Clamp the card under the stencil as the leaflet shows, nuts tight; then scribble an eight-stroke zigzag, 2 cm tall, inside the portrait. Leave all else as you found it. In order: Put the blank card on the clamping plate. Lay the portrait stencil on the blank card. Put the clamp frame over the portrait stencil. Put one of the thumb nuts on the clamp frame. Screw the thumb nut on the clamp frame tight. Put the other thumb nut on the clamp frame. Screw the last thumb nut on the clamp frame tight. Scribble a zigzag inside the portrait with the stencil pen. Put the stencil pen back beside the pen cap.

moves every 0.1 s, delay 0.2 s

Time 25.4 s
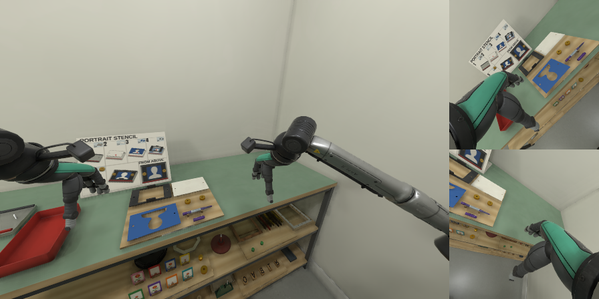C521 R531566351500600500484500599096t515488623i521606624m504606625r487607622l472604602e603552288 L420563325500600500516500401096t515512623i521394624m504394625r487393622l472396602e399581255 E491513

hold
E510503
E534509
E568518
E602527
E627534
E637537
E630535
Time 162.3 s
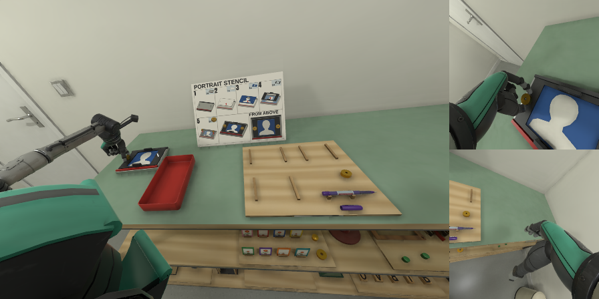C536 R607543276500600500564500577096t515488623i521606624m504606625r487607622l472604602e611540187 L369593384500600500582500442008t500470624i529438626m507455569r490458562l479460556e385539283 E541526

Lt508498499i492503499
Lt504490498i497511498
Lt502484497i501516497
Lt499486497i502515497
Li503514496
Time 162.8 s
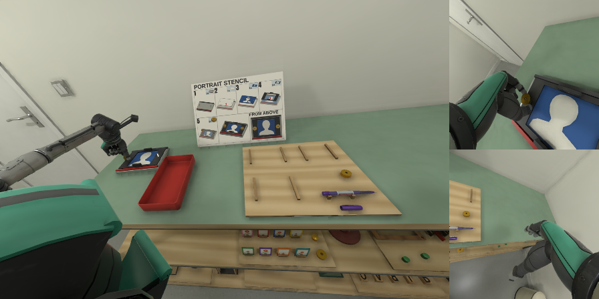C536 R607543276500600500564500577096t515488623i521606624m504606625r487607622l472604602e611540187 L369593384500600500582500442012t514472624i515435625m507455569r490458562l479460556e385539283 E541526

Lt498486497i504515496
Lt498485496i504515495
Lt497484496i504515495
Lt498484497i504516495
Lt499483497
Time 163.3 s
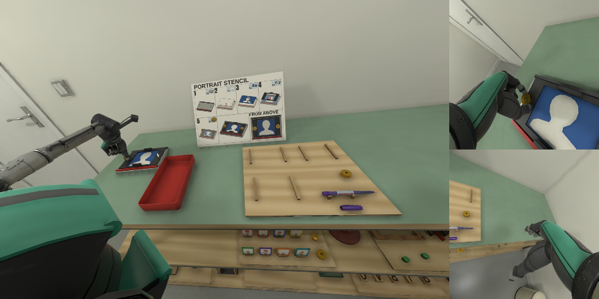C536 R607543276500600500564500577096t515488623i521606624m504606625r487607622l472604602e611540187 L369593384500600500582500442011t511471624i519436626m507455569r490458562l479460556e385539283 E541526

Lt500483498i501516496
Lt502483498i499516496
Lt497497500i503503500
Lt496501500i504500500
Lt496502499i504498499
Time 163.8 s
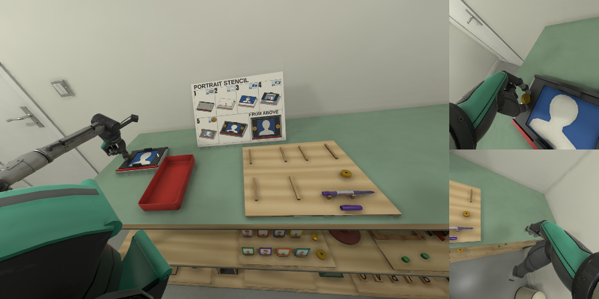C536 R607543276500600500564500577096t515488623i521606624m504606625r487607622l472604602e611540187 L369593384500600500582500442003t502466624i528441626m507455569r490458562l479460556e385539283 E541526

Lt499504500i500496500
Lt506507500i494493500
Lt513508500i488493500
Lt515507500i486495500
Lt510501499i490500499
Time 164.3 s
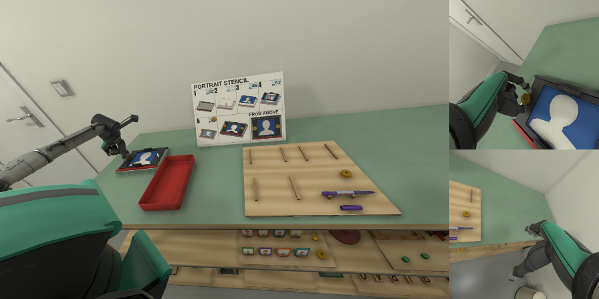C536 R607543276500600500564500577096t515488623i521606624m504606625r487607622l472604602e611540187 L369593384500600500582500442013t504472624i525434626m507455569r490458562l479460556e385539283 E541526

Lt506493499i496507499
Lt502486497i500514497
Lt502485497i502515497
Lt498486497i502515496
Li503514496
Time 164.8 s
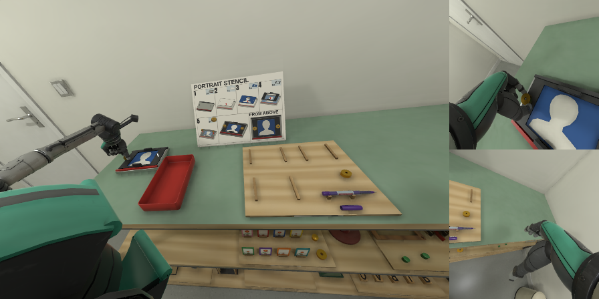C536 R607543276500600500564500577096t515488623i521606624m504606625r487607622l472604602e611540187 L369593384500600500581500442012t514472624i515435626m507455569r490458562l479460556e385539283 E541526

Lt498486497i504515496
Lt497485497
Lt497484497i504516496
Lt498483497i503516495
Lt499483497i502517495
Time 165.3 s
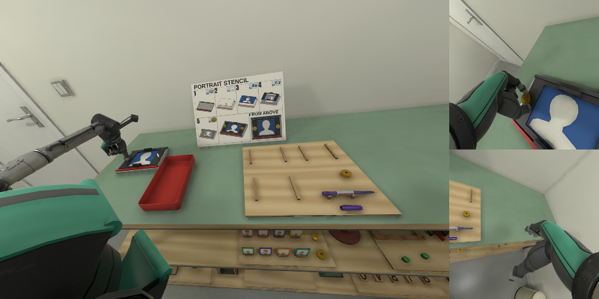C536 R607543276500600500564500577096t515488623i521606624m504606625r487607622l472604602e611540187 L369593384500600500582500442009t508470624i522437626m507455569r490458562l479460556e385539283 E541526

Lt501483497
Li498516495
Lt497499500i504502500
Lt495502500i505499500
Lt498504500i503497500
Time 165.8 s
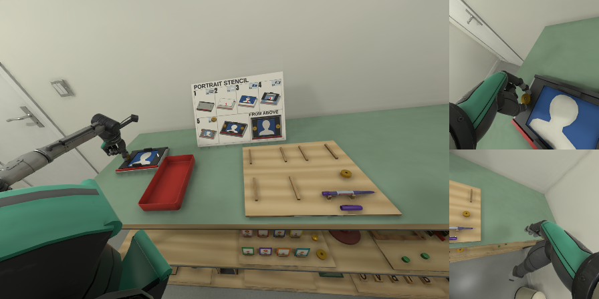C536 R607543276500600500564500577096t515488623i521606624m504606625r487607622l472604602e611540187 L369593384500600500582500442003t500466624i529441626m507455569r490458562l479460556e385539283 E541526

Lt503506500i497494500
L500500500t510508500i490492500
Lt515507500i486493500
Lt513504500i488497500
Lt508496499i494505499
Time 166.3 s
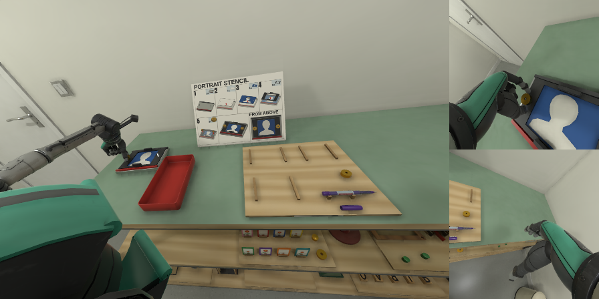C536 R607543276500600500564500577096t515488623i521606624m504606625r487607622l472604602e611540187 L369593384500600500582500442015t507474624i522432626m507455569r490458562l479460556e385539283 E541526

Lt503489498i498512498
Lt502484497i501516496
Lt498486497i502515496
hold
Lt498486497i504515496
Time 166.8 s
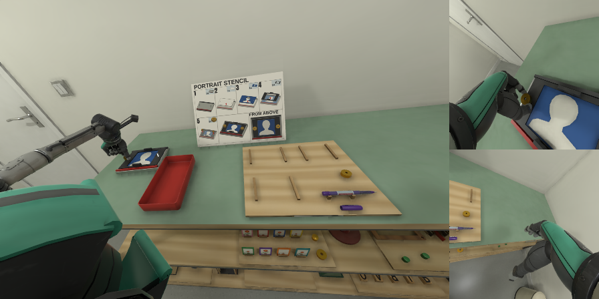C536 R607543276500600500564500577096t515488623i521606624m504606625r487607622l472604602e611540187 L369593384500600500581500442011t514471624i515435626m507455569r490458562l479460556e385539283 E541526

Lt497485496
Lt497484496i505515495
Lt498483496i504516495
Lt499483497i503517495
Lt500483498
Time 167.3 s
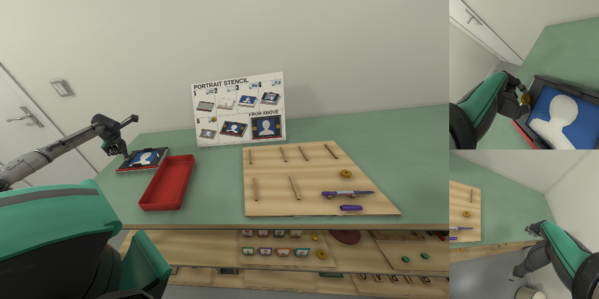C536 R607543276500600500564500577096t515488623i521606624m504606625r487607622l472604602e611540187 L369593384500600500582500442009t507470624i523437626m507455569r490458562l479460556e385539283 E541526

Lt502483498i498516496
Lt497497500i503502500
Lt496501500i505500500
Lt496502500i504498500
Lt500505500i499496500
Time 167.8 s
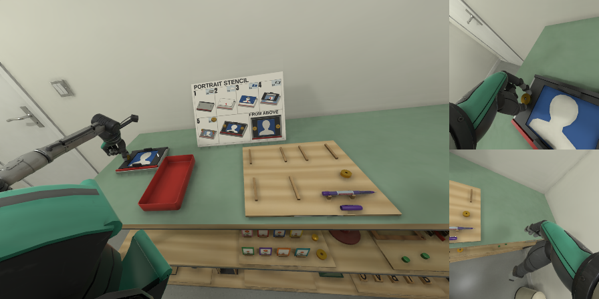C536 R607543276500600500564500577096t515488623i521606624m504606625r487607622l472604602e611540187 L369593384500600500582500442004t500467624i530440626m507455569r490458562l479460556e385539283 E541526

Lt507507500i492493500
Lt514508500i487493500
Lt515506500i487494500
Lt510500499i492501499
Lt505491498i497509498
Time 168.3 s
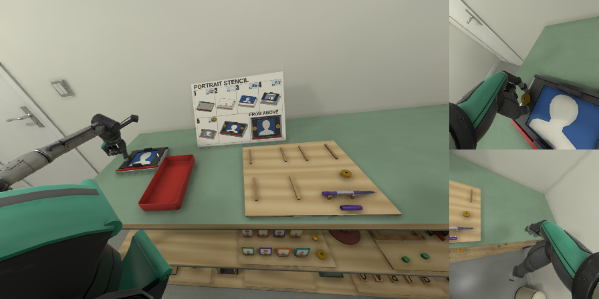C536 R607543276500600500564500577096t515488623i521606624m504606625r487607622l472604602e611540187 L369593384500600500582500442017t513475624i518432626m507455569r490458562l479460556e385539283 E541526

Lt502485497i500515497
Lt498486497i501515497
Li502514496
Lt498486497i504514496
Lt498486496i505515495
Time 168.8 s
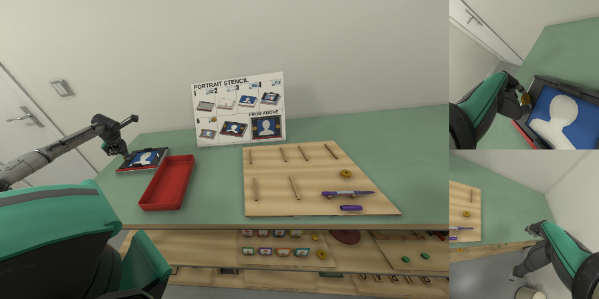C536 R607543276500600500564500577096t515488623i521606624m504606625r487607622l472604602e611540187 L369593384500600500581500442011t513472624i515436626m507455569r490458562l479460556e385539283 E541526

L500500499t497485496
Lt497484497i503515496
Lt498483497i502516495
Lt500483498i502516496
Lt502483497i500516495
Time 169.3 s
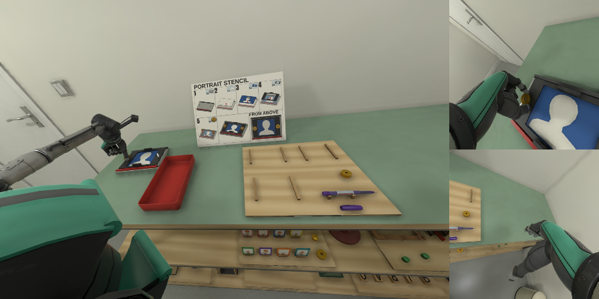C536 R608543276500600500564500577096t515488623i521606624m504606625r487607622l472604602e611540187 L369593384500600500582500442007t505469624i524438626m507455569r490458562l479460556e385539283 E541526

Lt497497500i503504500
Lt495500500i503501500
Lt495502500i504499500
Lt498503500i501497499
Lt505506500i496494500
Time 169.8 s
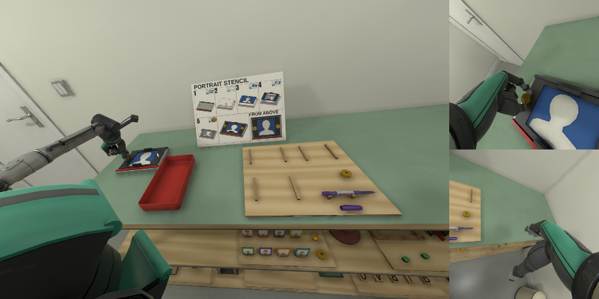C536 R607543276500600500564500577096t515488623i521606624m504606625r487607622l472604602e611540187 L369593384500600500582500442005t498467624i531440626m507455569r490458562l479460556e385539283 E541526

Lt512508500i489492500
Lt515507500i486494500
Lt512503499i489499499
Lt507495499i495506499
Lt503487498i499513498
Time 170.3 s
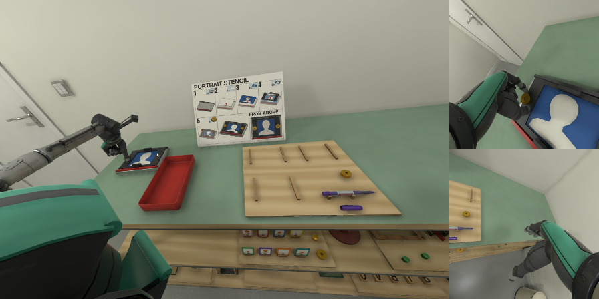C536 R607543276500600500564500577096t515488623i521606624m504606625r487607622l472604602e611540187 L369593384500600500582500442016t514475624i516432625m507455569r490458562l479460556e385539283 E541526

Lt501485497i501515497
Lt498487497i502515496
Lt497487497i503515496
Lt497486497i504515496
Lt497485496i504515495
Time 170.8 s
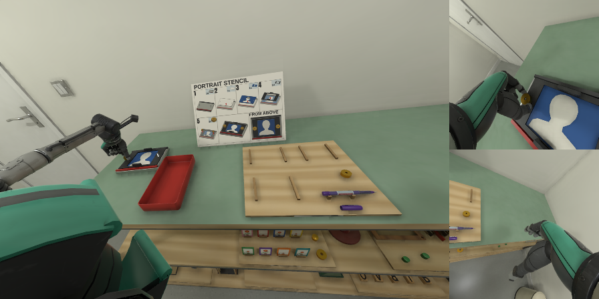C536 R607543276500600500564500577096t515488623i521606624m504606625r487607622l472604602e611540187 L369593384500600500581500442011t513471624i516435626m507455569r490458562l479460556e385539283 E541526

Lt497484496i504516495
Li504516495
Lt499483497i503516495
Lt501483498i501516496
Li498516496
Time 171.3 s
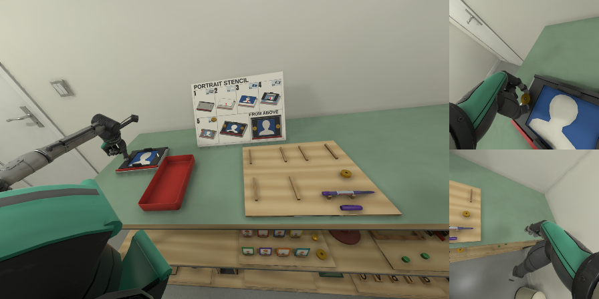C536 R607543276500600500564500577096t515488623i521606624m504606625r487607622l472604602e611540187 L369593384500600500582500442007t505469624i525438626m507455569r490458562l479460556e385539283 E541526

Lt496499500i502502500
Lt495502500i504499500
Lt496503500i503498500
Lt501506500i498495500
Lt509508500i491493500
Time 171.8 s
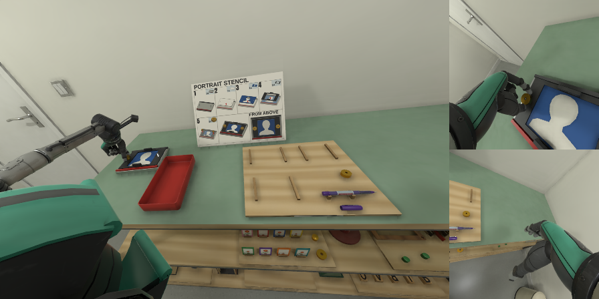C536 R607543276500600500564500577096t515488623i521606624m504606625r487607622l472604602e611540187 L369593384500600500582500442005t498468624i531440626m507455569r490458562l479460556e385539283 E541526

Lt514508500i486493500
Lt514504499i488496499
Lt509498499i493503499
Lt505490498i498510498
Lt502485497i501515497
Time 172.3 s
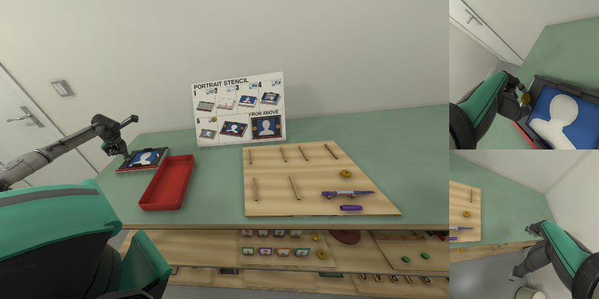C536 R607543276500600500564500577096t515488623i521606624m504606625r487607622l472604602e611540187 L369593384500600500582500442015t514474623i516434625m507455569r490458562l479460556e385539283 E541526

Lt498486497i501515496
Li502514496
Lt498486497i503515496
Lt498486497i505515496
Lt497485497
Lt497484497i504516495
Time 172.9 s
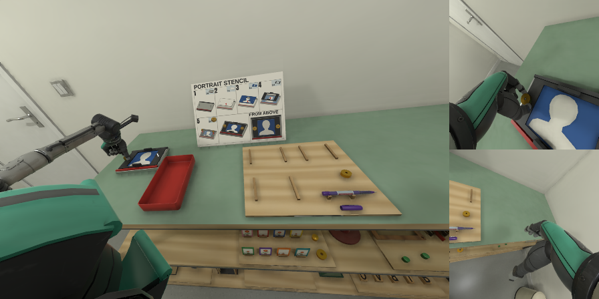C536 R607543276500600500564500577096t515488623i521606624m504606625r487607622l472604602e611540187 L369593384500600500582500442010t511471624i519436626m507455569r490458562l479460556e385539283 E541526

Lt498483497i502517495
Lt500483497i501517495
Lt502483497
Lt497498500i503504500
Lt496501500i505501500
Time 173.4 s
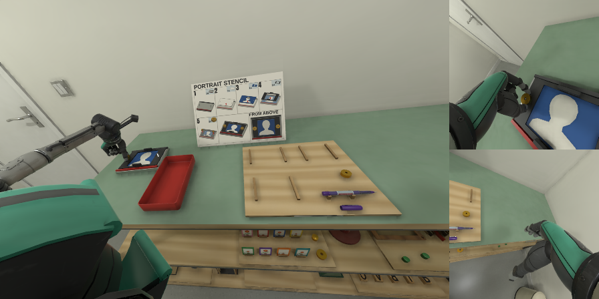C536 R607543276500600500564500577096t515488623i521606624m504606625r487607622l472604602e611540187 L369593384500600500582500442004t502466624i527439626m507455569r490458562l479460556e385539283 E541526

Lt496502500i505499500
Lt499504500i500497499
Lt506507500i494493500
Lt513508500i488492500
Lt515507500i486494500
